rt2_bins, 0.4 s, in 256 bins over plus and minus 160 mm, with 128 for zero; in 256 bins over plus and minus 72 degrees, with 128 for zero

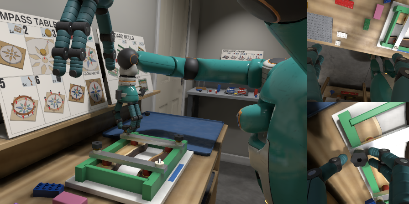R 553 -105 963, 0 0 -100, -88 48 0, 39, tips 0 -28 145, 12 27 147, -12 28 147. L 470 337 1199, 0 0 -100, 0 -100 0, 126, tips 0 75 145, 12 -74 147, -12 -74 147. Base. Camera 298 702 1218, 19 -96 -19, -98 -20 5

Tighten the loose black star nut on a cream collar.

0 128 129 127 128 128 209 176 128 128 128 128 128 128 128 128 128 128 128 128 128 128 128 0 128 128 128 128 128 128 128 128 128 128 128 128
